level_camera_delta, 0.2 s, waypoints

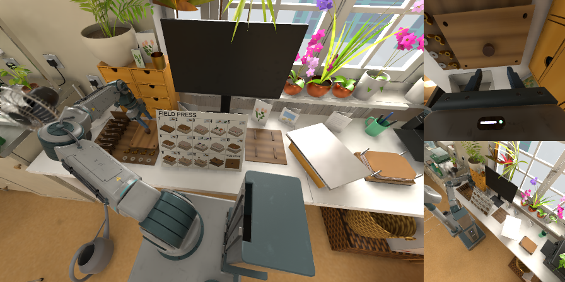R -354 660 637, 32 95 -1, 10 -2 99, 56. Base. Head -80 53. Camera 775, 0 80 61, 100 0 0

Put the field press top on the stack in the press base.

R484530491497501497500 B500500500
